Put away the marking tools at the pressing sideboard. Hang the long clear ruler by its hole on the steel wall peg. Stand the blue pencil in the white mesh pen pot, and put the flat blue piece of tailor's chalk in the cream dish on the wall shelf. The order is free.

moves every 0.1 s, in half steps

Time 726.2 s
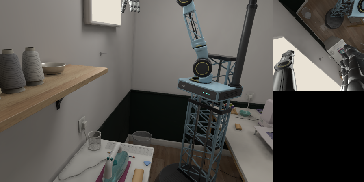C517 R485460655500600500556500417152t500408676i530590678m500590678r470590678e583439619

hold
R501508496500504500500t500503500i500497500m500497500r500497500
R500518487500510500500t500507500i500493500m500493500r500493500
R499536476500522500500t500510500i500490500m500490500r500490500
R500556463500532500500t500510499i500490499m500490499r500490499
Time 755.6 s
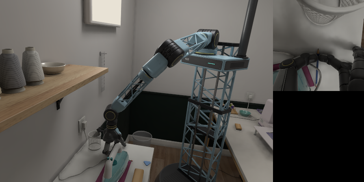C517 R474681508502600504544496590000t500486658i530610668m500509660r470611668e548524508

Ri500492505r500497502
Ri500492505
hold
R500502497
Ri500492505r500496503
hold
R500502497
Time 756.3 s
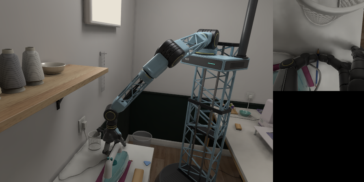C517 R474681508502600505544495589000t500486658i530608670m500509660r470610669e549525508

hold
hold
R500500497
R500500500
R503498505
R505496512i500493504r500499501
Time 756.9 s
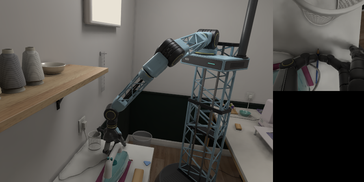C517 R474680509501600504544496590000t500486658i530604672m500509660r470608671e549523508

R507492519
R508484528
R508468531i500497501
R507452529499500504500
R500436528504500514500
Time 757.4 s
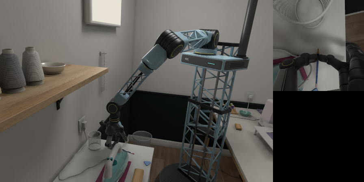C517 R475672516498600503544498590000t500486658i530598675m500509660r470606672e547513508

R493426530507500522500i500497501
R484420531513500532500e545428465
R477418530515500541500e556432461
R471416525517500548500e561438462
R466414518517500551500
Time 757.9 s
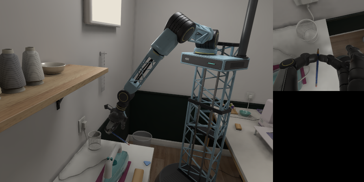C517 R469650524464592514544503590000t500486658i530595676m500509660r470606672e556492501

R464416511517500551500
R461416509519502552500e549474473
R462418505519502552500e577514450
R464420493519500552500
R461424493517500554500
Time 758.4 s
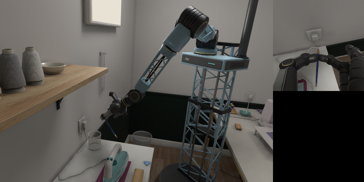C517 R458627525428564526541509591000t500486658i530595676m500509660r470606672e568485495

R456430499519502555500
R456438502520502554500e559582464
R460448500521500552500
R462464505518500547500
R464480509516500540500
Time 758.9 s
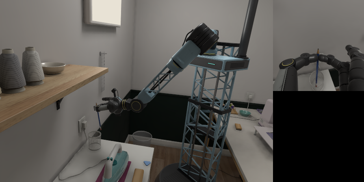C517 R447612527409523535538510592000t500486658i530595676m500509660r470606672e580504487

R467498511512500529500
R475512508507500519500
R483516504504498511500
R489514504
R494508500
